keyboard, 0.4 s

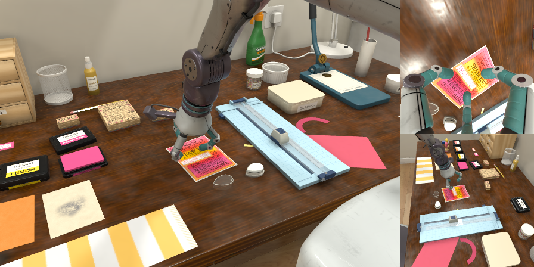R -31 426 588, -18 95 26, 48 -15 86, 50, tips 0 -31 111, 27 15 111, -29 17 112. Camera 1227, 0 55 83, 100 0 0

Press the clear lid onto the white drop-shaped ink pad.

> d17 r12 s15 i2 q29 l9 x2
